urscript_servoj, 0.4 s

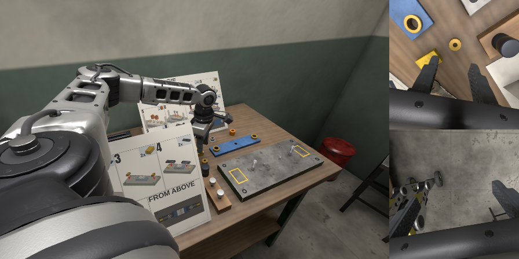R joints 101 -7 63 102 72 115 78, 305 -461 369, 0 0 -100, 0 -100 0, 110. L joints 85 73 -101 90 89 -75 -45, 425 439 90, 0 0 -100, -89 -46 0, 46. Torso joints 483. Base. Head 52 36. Camera 94 69 522, 50 64 -58, 79 -62 0
servoj([1.7588, -0.1210, 1.0945, 1.7867, 1.2548, 2.0042, 1.3602]) # right
rq_move(0) # right
servoj([1.4904, 1.2789, -1.7575, 1.5710, 1.5505, -1.3076, -0.7916]) # left
rq_move(149) # left
set_torso([0.483])
set_base([0.000, 0.000, 0.0000])
set_head([0.9040, 0.6209])

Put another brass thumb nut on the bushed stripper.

servoj([1.4809, 1.2751, -1.7603, 1.5699, 1.5431, -1.2958, -0.7724]) # left
set_base([0.000, 0.000, -0.0003])
set_head([0.9027, 0.6207])
